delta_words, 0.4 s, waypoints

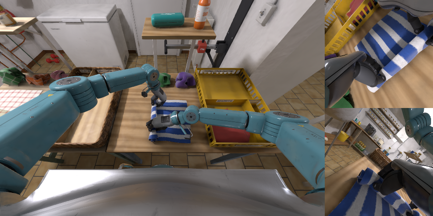R -45 543 212, -39 92 0, -92 -39 0, 7, tips 15 39 122, 21 61 125, 4 62 125. L -45 544 375, -42 91 0, -91 -42 0, 7, tips 17 -36 124, 21 -57 124, 4 -58 124. Base. Head 0 57. Camera 580, 0 84 54, 100 0 0

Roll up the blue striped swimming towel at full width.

R right 22 down 7 tipleft 8 close 7t502510496i500489496m500494498 L right 22 down 7 tipleft 9 close 6t501484494i499509496m501505499 B500500500
